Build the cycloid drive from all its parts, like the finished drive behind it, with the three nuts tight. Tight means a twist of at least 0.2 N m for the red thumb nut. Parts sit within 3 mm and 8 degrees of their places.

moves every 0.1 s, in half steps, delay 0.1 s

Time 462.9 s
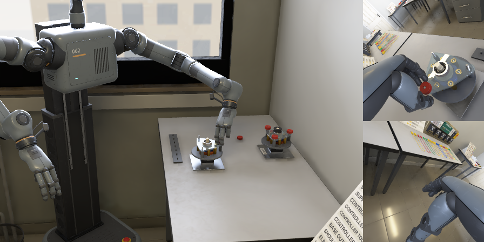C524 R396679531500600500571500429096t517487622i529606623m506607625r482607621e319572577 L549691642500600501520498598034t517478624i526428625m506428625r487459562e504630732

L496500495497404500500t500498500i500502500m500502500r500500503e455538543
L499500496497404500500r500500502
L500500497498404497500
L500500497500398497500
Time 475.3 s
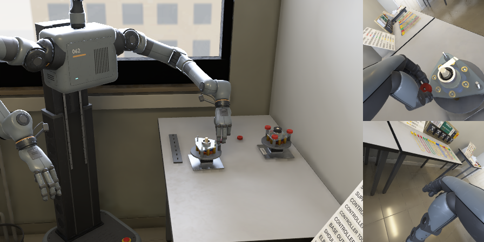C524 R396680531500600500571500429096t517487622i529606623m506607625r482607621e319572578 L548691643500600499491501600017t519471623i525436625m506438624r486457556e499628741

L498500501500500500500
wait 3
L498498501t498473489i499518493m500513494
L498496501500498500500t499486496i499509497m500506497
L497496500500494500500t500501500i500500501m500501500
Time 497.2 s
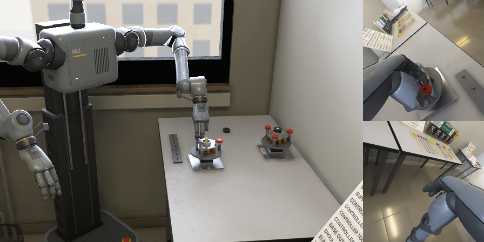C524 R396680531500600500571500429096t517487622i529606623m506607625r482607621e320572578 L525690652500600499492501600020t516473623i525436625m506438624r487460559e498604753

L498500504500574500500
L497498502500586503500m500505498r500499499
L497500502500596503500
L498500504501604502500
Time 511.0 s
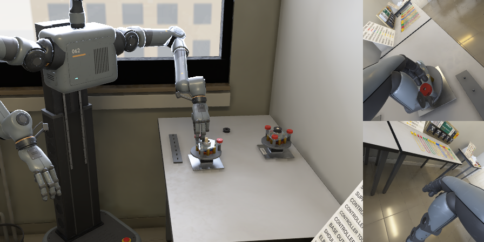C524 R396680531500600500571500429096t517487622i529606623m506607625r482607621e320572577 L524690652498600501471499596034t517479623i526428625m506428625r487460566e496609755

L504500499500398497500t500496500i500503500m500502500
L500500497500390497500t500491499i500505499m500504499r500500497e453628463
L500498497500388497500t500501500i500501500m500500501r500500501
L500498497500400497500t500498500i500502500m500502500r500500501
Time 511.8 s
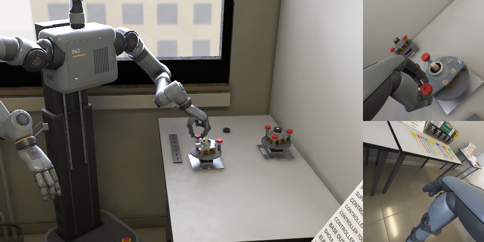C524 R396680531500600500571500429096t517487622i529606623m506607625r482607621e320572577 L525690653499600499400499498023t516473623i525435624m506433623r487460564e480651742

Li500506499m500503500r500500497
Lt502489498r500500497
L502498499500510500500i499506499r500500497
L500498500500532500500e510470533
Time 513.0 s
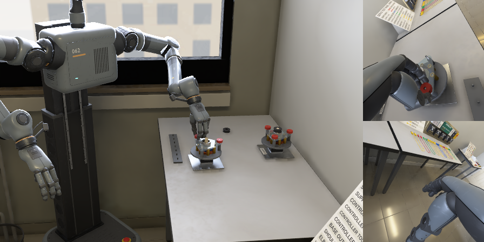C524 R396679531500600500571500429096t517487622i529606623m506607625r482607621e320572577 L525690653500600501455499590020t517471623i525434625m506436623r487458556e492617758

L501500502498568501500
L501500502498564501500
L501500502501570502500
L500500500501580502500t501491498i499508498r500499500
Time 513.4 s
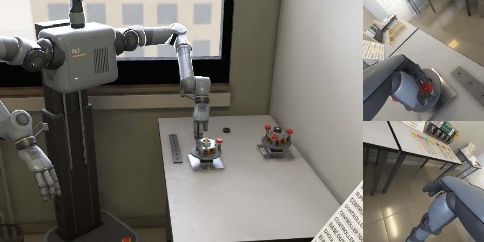C524 R396680531500600500571500429096t517487622i529606623m506607625r482607621e320572577 L525690653501600500507500600020t517471623i525434625m506436623r486458556e500602751

L500500500500590503500
L499498498498600501500
L499500498500606500500
L499500498503608500500
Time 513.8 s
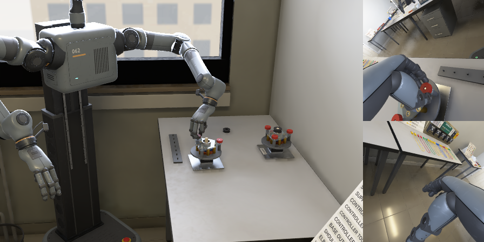C524 R396679531500600500571500429096t517487622i529606623m506607625r482607621e320572577 L525690653500600499566501575020t517471623i525434625m506436623r486457556e504613743

L498500501503608500500t501489497i499509497m500504499
L498500501502608499500
L498500501502604499500
L500500500502588499500
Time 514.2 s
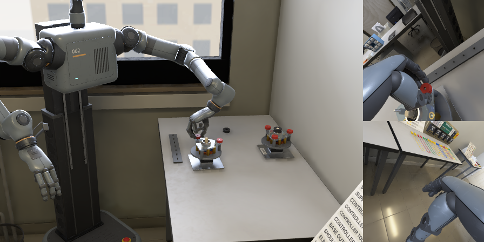C524 R396680531500600500571500429096t517487622i529606623m506607625r482607621e320572577 L525690652500600498600500506019t516472623i525435624m506436623r486457556e509622726

L500498500502566499500t501492498i500506498m500502499
L500498500502534499500t500498500i500502500m500501500
L500500500502506499500t500501500i500499500m500499500
L501500502502484499500t500501500i500499500m500498500
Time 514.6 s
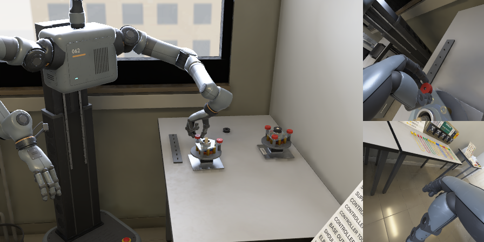C524 R396680531500600500571500429096t517487622i529606623m506607625r482607621e320572577 L525690652499600499591500458021t517472623i525434624m506436624r486457556e511623717

L500500503502462499500t500502500i500498500m500498500e500492520
L500500503500430500500t500502500i500498500m500497500
L501500502500404500500t500504500i500496500m500496500
L500500503501392502500m500496500r500501502
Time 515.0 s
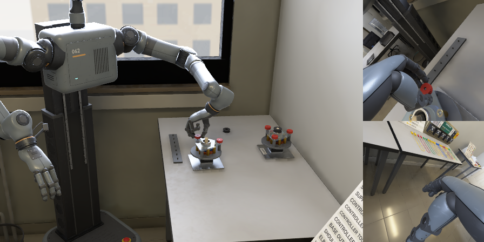C524 R396680531500600500571500429096t517487622i529606623m506607625r482607621e320572577 L525690652500600499599499486025t516475623i525432625m506434624r486457556e511622721

L500500503498388501500m500497501r500502506
L498500501498388501500i500499500m500498501r500503506e474458588
L498498501500388500500i500499500r500502506
L498498501500394500500t500501500m500499500r500501505
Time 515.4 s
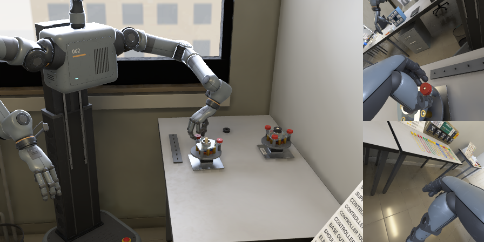C524 R396679531500600500571500429096t517487622i529606623m506607625r482607621e320572577 L525690653500600500579500562032t516478623i526429625m506429624r487459561e506617739

L498502501499400498500
L500502500499412498500
L497500500497426500500e480472530
L495500496497434500500e471516535
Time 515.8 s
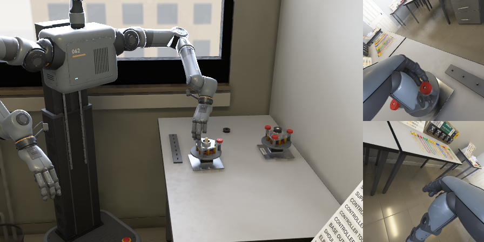C524 R396679531500600500571500429096t517487622i529606623m506607625r482607621e320572577 L525691653500600502517498599033t516478623i526428625m506428624r487460566e501604750

L494500495497430500500e452576542
L496500498497422500500e435614540
L502500503499414498500t500498500i500502500m500502500
L503500500500404497500t501497500
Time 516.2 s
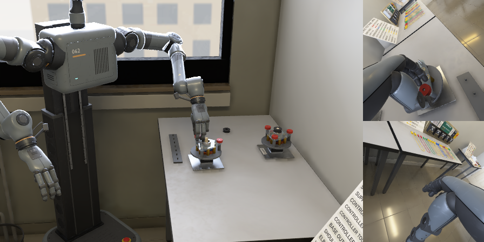C524 R396680531500600500571500429096t517487622i529606623m506607625r482607621e320572577 L524691652498600500465499594034t516478623i526428625m506428624r487460566e492617758

L502500499500394497500t501492499i500504499m500504499r500499498
L500498497502388499500t500499500i500501500m500501500r500500501
L500498497502390499500t500500501i500501500m500501500r500500501
L500498497503410498500t500503501i500503501m500504501
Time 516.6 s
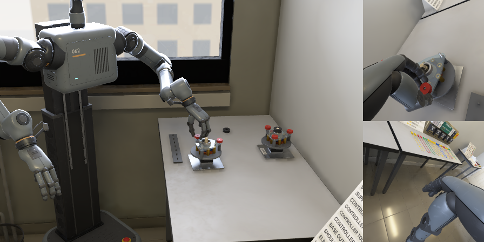C524 R396679531500600500571500429096t517487622i529606623m506607625r482607621e320572577 L525691653498600499410499544026t517474623i526431624m506432624r487460566e479643752

L499500498503434498500i500504500e493548435
L500500500502464499500t500501500i500505500m500505500
Li499506500m500501500
L498500501502498499500t500498500i500501500m500501500
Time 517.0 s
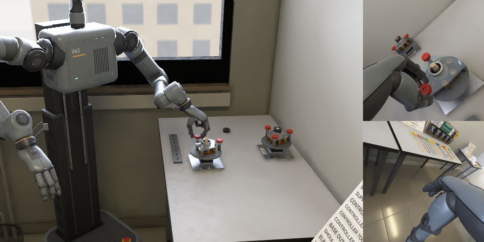C524 R396680531500600500571500429096t517487622i529606623m506607625r482607621e320572577 L525691652499600499400499496025t517476624i525435625m506435625r487460567e476655739

L498500501t500494499i500502499m500503499r500500499
Lt501489498i500504498m500505498r500500497
L498500501500502500500t501486497i500506498m500507497
L498498501500520500500t501488497r500500497
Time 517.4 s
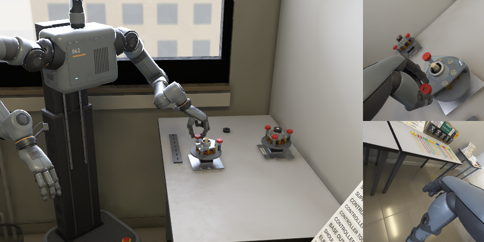C524 R396680531500600500571500429096t517487622i529606623m506607625r482607621e320572577 L525691652500600500400500495021t517473624i525436625m506436625r487460565e476655738

L500498500500544500500t501488497i499508498m500507497r500500497
L500500500498574501500r500500497
L498500501498596501500m500507498r500500497e524416580
L497498502500606500500i499507498r500500497
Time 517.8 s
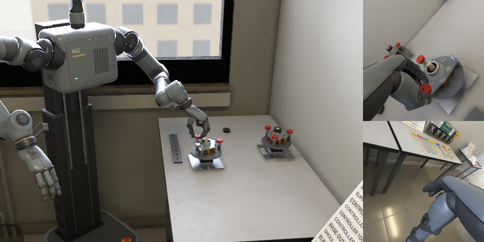C524 R396680531500600500571500429096t517487622i529606623m506607625r482607621e320572577 L525691652500600500403500526020t517473624i525436624m506437624r487460561e478649747

L497500502498608501500
L497500502498602501500r500499498
L497500502498594501500
L497500502498586501500
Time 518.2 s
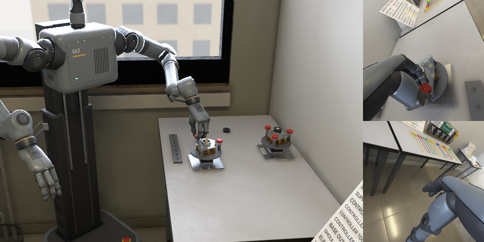C524 R396679531500600500571500429096t517487622i529606623m506607625r482607621e320572577 L524691652500600501449499586020t517472623i525436625m506436625r487459558e487625758

L500500503498578501500r500499499
L501500504498572501500
L501500504501576502500
L500500503501586502500
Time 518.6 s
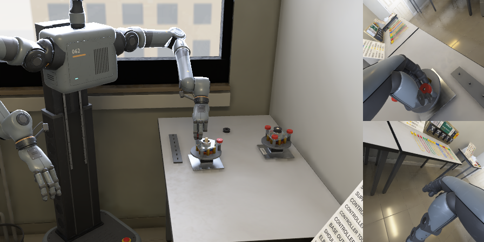C524 R396680531500600500571500429096t517487622i529606623m506607625r482607621e320572578 L524691652501600500506500600020t517472623i525436625m506436625r487458557e498607753

L500498503500594503500
L500498503500602503500
L498500501501606502500
L498498501500608500500
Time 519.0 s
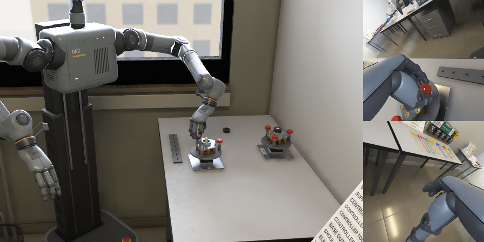C524 R396680531500600500571500429096t517487622i529606623m506607625r482607621e320572578 L524691653500600500568500574020t517472623i525436625m506436625r487458557e503617743

L500498503500608500500
L500500503502608499500
L500498503502602499500
L500498503502584499500e514498443
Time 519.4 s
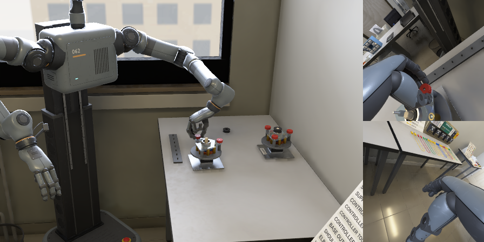C524 R396680531500600500571500429096t517487622i529606623m506607625r482607621e320572577 L524691653500600499600500503020t516473623i525436624m506437625r487458557e509624726

L500498503502560499500t501491498i500504499m500504498e516478462
L500498503502530499500t500498500i500501500m500501500
L500498503500504500500t500501500i500499500m500499500
L500498503500482500500t500501500i500498500m500498500
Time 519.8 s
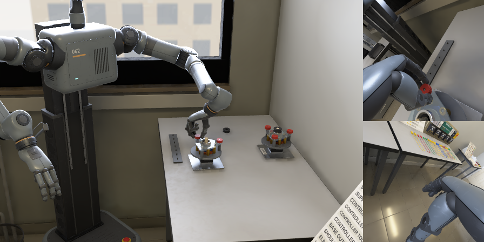C524 R396680531500600500571500429096t517487622i529606623m506607625r482607621e320572577 L525691653500600500591500458021t516474624i525436625m506437625r487458557e512622717

L500500503500460500500t500501500i500498500m500498500
L500500500500432500500t500501500i500497500m500497500
L499500498500410500500t500505500i501494500m500493500r500501502e491484557
L498500501500402500500r500501505
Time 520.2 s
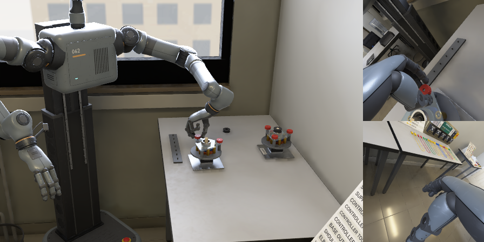C524 R396680531500600500571500429096t517487622i529606623m506607625r482607621e320572577 L524691653500600500599500486025t516476624i525434625m506434625r487458557e511622722

L498500501500402500500t501502500i500496500r500502506
L499500498498402501500r500501506
L499498498498400501500r500500505
L500500500497400500500
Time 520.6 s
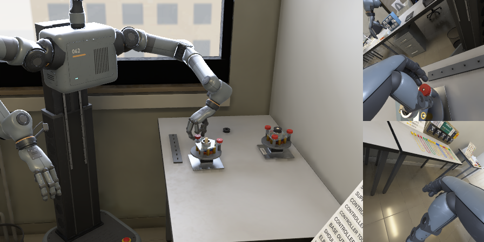C524 R396679531500600500571500429096t517487622i529606623m506607625r482607621e320572577 L524691653500600501584500555035t517479624i526428625m506428625r487460563e507617737

L500500500499404498500e477438558
L499500498499418498500
L499500498497428500500
L499500498497434500500
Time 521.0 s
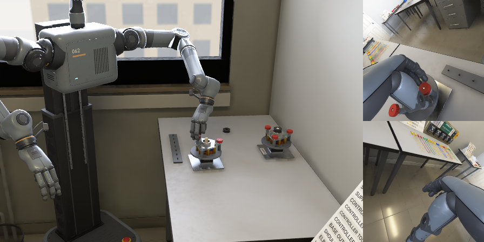C524 R396679531500600500571500429096t517487622i529606623m506607625r482607621e320572577 L525691653500600501530499595035t517479624i526428625m506428625r487459566e502605748

L496500498497436500500e480502526
L495500496498438501500e464554538
L495500496498434501500t500499500m500501500e446602542
L500500500500420497500t500494499i500502500m500503499
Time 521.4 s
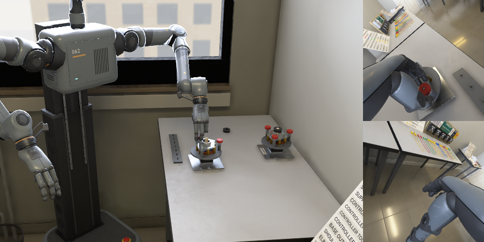C524 R396680531500600500571500429096t517487622i529606623m506607625r482607621e320572577 L524691652499600501483499599035t517479624i526428625m506428625r487459566e497606754

L504500502500406497500t500490498i500505499m500505498r500500497
L506500501500400497500t501486497i499507499m500507498
L503498498500404497500t500503500i500499500m500499500r500500501
L500498497500422497500t500507501m500497501
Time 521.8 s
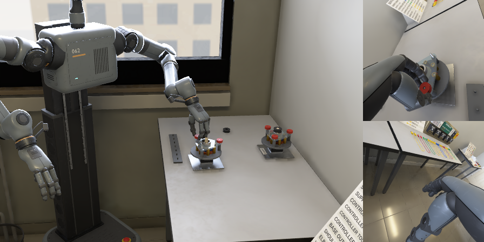C524 R396679531500600500571500429096t517487622i529606623m506607625r482607621e320572577 L524691653499600500427499568022t517471622i525432624m506433623r487459564e484632757

L500498497500444497500t500507501m500496501
L499500498502470499500t500503501m500499501
Lt500500501
Lt500499500
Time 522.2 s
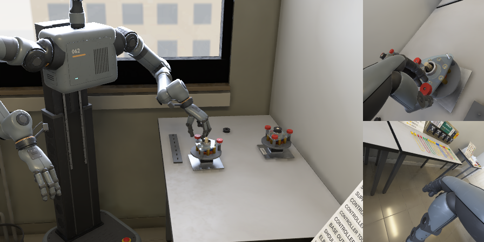C524 R396680531500600500571500429096t517487622i529606623m506607625r482607621e320572577 L525691653500600499405500531032t517478624i526430624m506430624r487459567e479645749

hold
hold
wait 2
L500502500
hold
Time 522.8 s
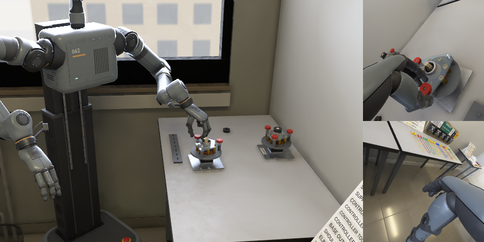C524 R396680531500600500571500429096t517487622i529606623m506607625r482607621e320572577 L525691653500600500405500531030t517477624i526430624m506430625r487459567e479646749

hold
Lm500501500
L500498500t500495500i500504500m500506500
L500498500499502498500
Lt500495500i500504500m500506500
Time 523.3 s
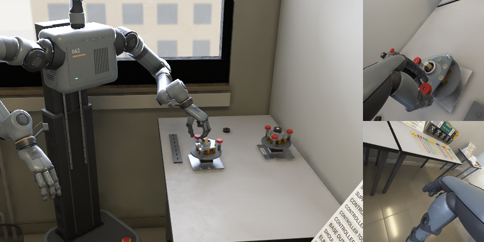C524 R396680531500600500571500429096t517487622i529606623m506607625r482607621e320572577 L525691653500600500405500531025t517474624i525432624m506434625r487459567e479646749

L500500500500504500500t500501500i500504500m500501499
L500500500500518500500i500504500
L500500500500538500500t500496499i500501500m500503499
L500500500500564500500t501490498i500502499m500505499r500500498
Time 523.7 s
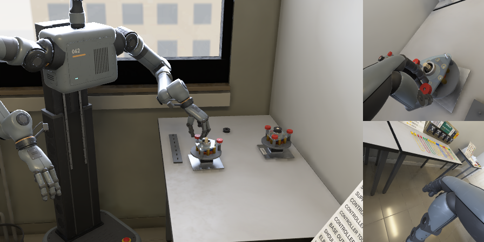C524 R396680531500600500571500429096t517487622i529606623m506607625r482607621e320572577 L525691652500600500409501541023t517475624i525434625m506435624r487459567e479644751

L500500503500586500500t501486497i500504499m500507498r500500497
L500498503500596500500t501486497i500505499m500507498r500500497e553380530
L500500500498596501500t500488497r500500497
L500500500498584501500i500506498r500500497
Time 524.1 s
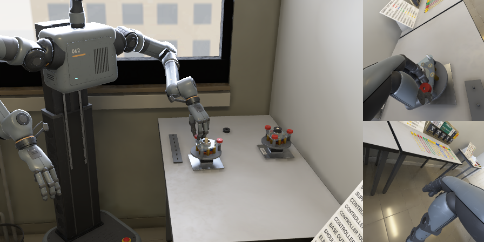C524 R396679531500600500571500429096t517487622i529606623m506607625r482607621e320572577 L524691653501600500450500587019t518471623i525434625m506436625r487459563e487626758

L500498500498572501500r500500497
L501500502500566500500r500500497
L501498502500564500500e526476472
L500498500500556500500t500491498i500503499m500505498
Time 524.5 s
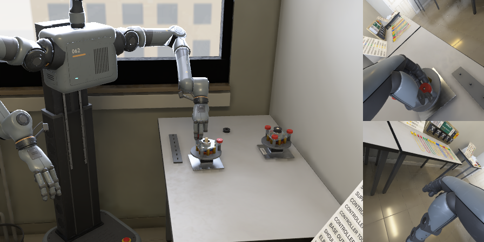C524 R396680531500600500571500429096t517487622i529606623m506607625r482607621e320572577 L524691653501600500502500600019t518471623i525435624m506436625r487459560e498605753

L499498498500534503500t499498500i500501500m500501500r500500501
L500498500501508502500t500501500i500499500m500499500
L500498500500484500500t499501500i500499500m500498500
L498500501500466500500t500499500i500501500m500500499
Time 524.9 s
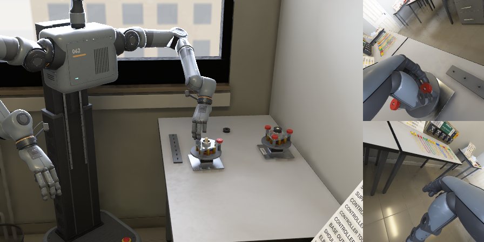C524 R396679531500600500571500429096t517487622i529606623m506607625r482607621e320572577 L525691653500600500520500598022t518473624i525433624m506435625r487459560e500606751

L497502500501448502500t500500499i500501500m500500499e480508526
L497502500500438500500t500503500i500496500m500496500e461552538
L497500500500428500500t500504499
L500500500500418500500t500503500i500498500e436610529
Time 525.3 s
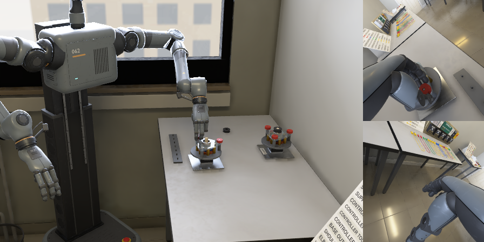C524 R396680531500600500571500429096t517487622i529606623m506607625r482607621e320572577 L524691652500600500481500598027t517475624i525432624m506432625r487459560e496609755

L502498499499418498500t500501500m500498500r500500503
L503498500500430497500r500500505
L502498499500454497500
Li500499500r500500503
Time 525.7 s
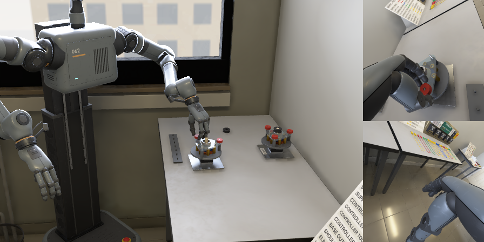C524 R396679531500600500571500429096t517487622i529606623m506607625r482607621e320572577 L524690652500600499433500574030t517477624i526431624m506430625r487459564e484630758

L501502502500494500500
hold
Lr500500501
L500502500t500497500i500501500m500502500
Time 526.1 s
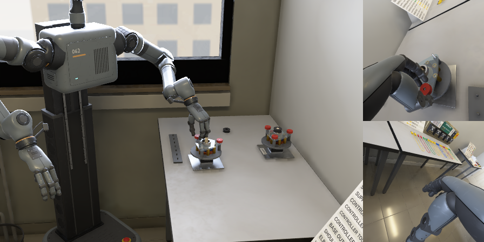C524 R396679531500600500571500429096t517487622i529606623m506607625r482607621e320572577 L525691653500600499429501571031t517477624i526430625m506430625r487459566e482634757

L503502500502502499500t500488497i500506499m500506498r500500499
L503502500t499496500i500504500m500505500r500501500
Lt499502500i500504500m500504500
Li500498501m500504501r500500501
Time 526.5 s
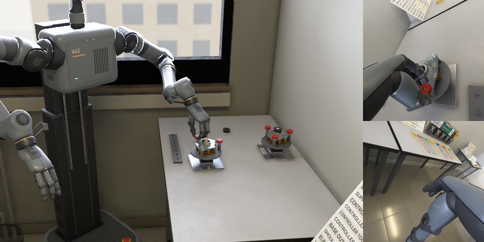C524 R396679531500600500571500429096t517487622i529606623m506607625r482607621e320572577 L525691653500600500430500571023t517473623i525434624m506435624r487460566e482634757

Li500498500m500505500
Lm500505500
Lt501494499i500504499m500502498
Lt501486497i499509498m500505497r500500497
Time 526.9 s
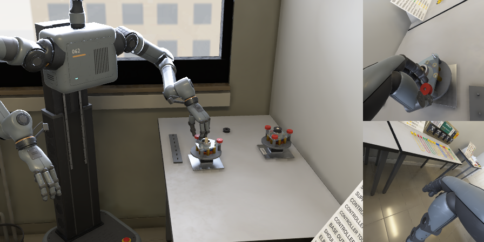C524 R396680531500600500571500429096t517487622i529606623m506607625r482607621e320572577 L525691652501600500430500571024t517475623i525432624m506438625r487460567e482634757

Lt501486497m500506497
Lt501486496i499507498m500507497r500500497
Lt502483495i499508498m500509496r500500497
Lt502480494i499510497m500510495r500500497
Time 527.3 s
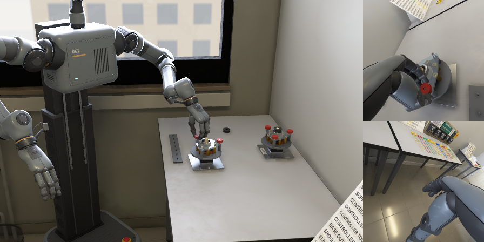C524 R396680531500600500571500429096t517487622i529606623m506607625r482607621e320572577 L525691653500600500430500571019t517472623i525435624m506438624r487460563e482634757

Lm500510496r500500497
Lt502480494i499511497m500511496r500500497
L500500500500514500500
L500500500500542500500t502479494r500499498
